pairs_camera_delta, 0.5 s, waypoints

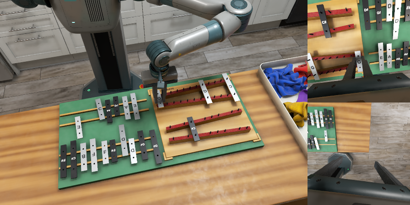R -640 -124 827, 3 57 82, -100 7 -1, 128. L 24 -14 1043, 3 57 82, -98 18 -9, 21. Base. Camera 1727, -3 -57 -82

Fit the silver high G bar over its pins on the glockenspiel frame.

R: position x=+0 y=+0 z=+0 | L: position x=+1 y=+7 z=+9 rotation rx=-0.1 ry=+0.0 rz=+0.0 grip=-21 | base forward=+0 left=+0 turn_left=+0.0
